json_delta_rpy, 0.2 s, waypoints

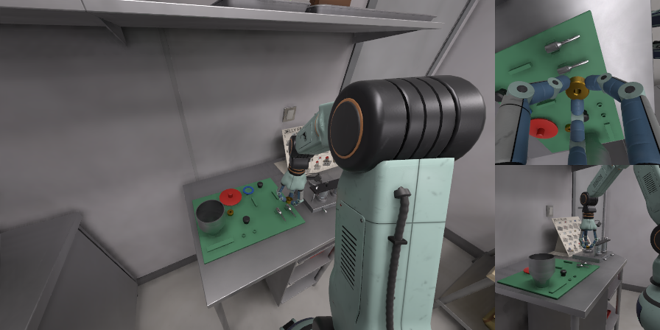R 368 -214 139, 0 0 -100, -53 85 0, 23, tips 0 -19 145, 16 9 145, -18 10 145. Base. Camera 48 167 665, 70 -39 -60, -49 -87 0

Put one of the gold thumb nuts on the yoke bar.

{"arm": {"position": {"x": 2.7, "y": -36.0, "z": 10.0}, "rotation": {"roll": -0.4, "pitch": 0.3, "yaw": -2.2}, "grip": 0.06, "thumb": {"thumb_x": 0.0, "thumb_y": 12.9, "thumb_z": -6.0}, "index": {"index_x": -17.0, "index_y": -8.9, "index_z": -9.0}, "middle": {"middle_x": 16.9, "middle_y": -9.9, "middle_z": -9.9}}, "base": {"forward": -0.2, "left": -0.5, "turn_left": 0.0}}
